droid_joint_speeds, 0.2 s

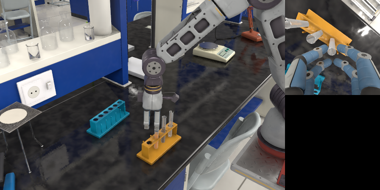R joints -40 22 112 -1 46 -85, 641 316 1027, 0 -1 -100, -58 82 -1, 18, tips 19 -17 146, 18 18 147, -18 10 145, -18 -10 145. Torso joints 455. Base. Camera 140 970 1655, 55 -66 -52, -77 -64 0

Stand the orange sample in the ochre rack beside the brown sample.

[0.00, 0.00, 0.00, 0.00, 0.00, 0.00, 0.73, 0.000, -0.017, 0.002, 0.000, 0.011, 0.000, 0.000, 0.038, 0.006, 0.000, -0.038, 0.006, 0.000, 0.000, 0.000, 0.00]
